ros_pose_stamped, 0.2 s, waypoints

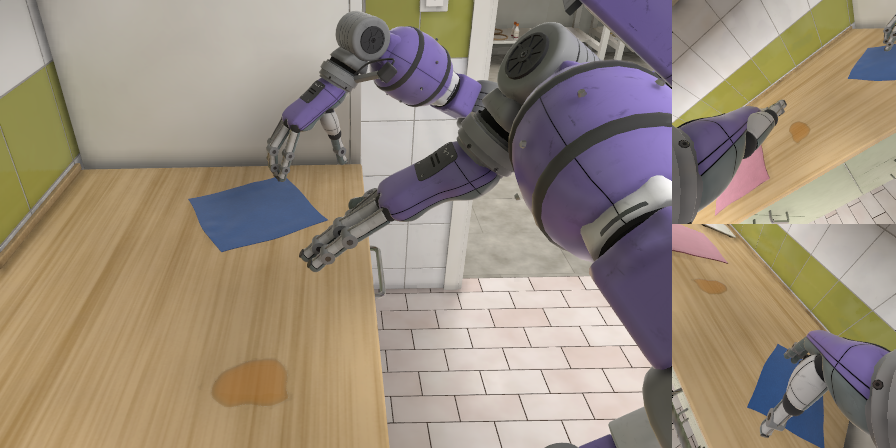R 581 -319 989, 0 0 -100, 89 45 0, 96, tips 15 -10 124, 21 104 125, 4 104 125, -12 104 122. L 463 61 1069, 0 0 -100, -100 0 0, 28, tips 55 -104 75, 26 -140 101, 5 -154 102, -18 -145 97. Camera 538 534 1418, 0 -84 -54, -100 1 -2
right_pose: {position: {x: 0.5810, y: -0.3195, z: 0.9890}, orientation: {x: -0.523, y: -0.852, z: -0.001, w: 0.001}}
right_gripper: {position: 0.0960}
right_thumb: {thumb_x: 0.0151, thumb_y: -0.0097, thumb_z: 0.1237}
right_index: {index_x: 0.0211, index_y: 0.1038, index_z: 0.1249}
right_middle: {middle_x: 0.0040, middle_y: 0.1040, middle_z: 0.1253}
right_ring: {ring_x: -0.0125, ring_y: 0.1041, ring_z: 0.1217}
left_pose: {position: {x: 0.4632, y: 0.0615, z: 1.0686}, orientation: {x: 0.707, y: -0.707, z: 0.001, w: 0.000}}
left_gripper: {position: 0.0282}
left_thumb: {thumb_x: 0.0553, thumb_y: -0.1038, thumb_z: 0.0746}
left_index: {index_x: 0.0263, index_y: -0.1404, index_z: 0.1008}
left_middle: {middle_x: 0.0048, middle_y: -0.1536, middle_z: 0.1017}
left_ring: {ring_x: -0.0178, ring_y: -0.1450, ring_z: 0.0974}

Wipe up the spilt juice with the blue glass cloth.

right_pose: {position: {x: 0.5860, y: -0.3179, z: 0.9730}, orientation: {x: -0.520, y: -0.854, z: -0.001, w: 0.001}}
right_gripper: {position: 0.0784}
right_thumb: {thumb_x: 0.0151, thumb_y: 0.0020, thumb_z: 0.1242}
right_index: {index_x: 0.0211, index_y: 0.0918, index_z: 0.1254}
right_middle: {middle_x: 0.0040, middle_y: 0.0918, middle_z: 0.1253}
right_ring: {ring_x: -0.0125, ring_y: 0.0919, ring_z: 0.1217}
left_pose: {position: {x: 0.4346, y: 0.0487, z: 1.0398}, orientation: {x: 0.707, y: -0.707, z: 0.000, w: 0.000}}
left_gripper: {position: 0.0277}
left_thumb: {thumb_x: 0.0553, thumb_y: -0.1039, thumb_z: 0.0745}
left_index: {index_x: 0.0263, index_y: -0.1430, index_z: 0.0973}
left_middle: {middle_x: 0.0049, middle_y: -0.1536, middle_z: 0.1018}
left_ring: {ring_x: -0.0179, ring_y: -0.1447, ring_z: 0.0978}
